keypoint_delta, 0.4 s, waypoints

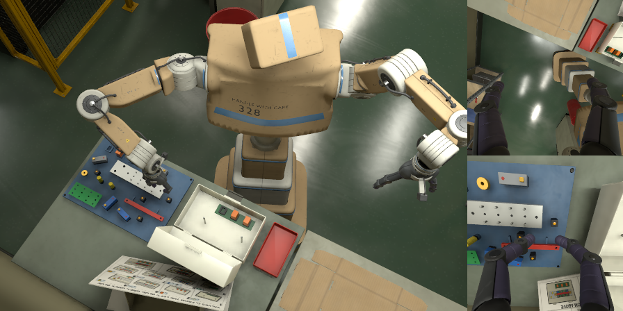R -295 1603 634, 0 100 0, 88 0 -47, 30, tips 0 -24 146, 0 23 146. L 447 1201 472, 0 100 0, -100 0 8, 126, tips 0 75 146, 0 -74 147. Base. Camera 1718, -1 90 43, 100 1 0

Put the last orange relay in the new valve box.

R397516603504500500495500503t500501500i500500500 L499500501501500499501500499
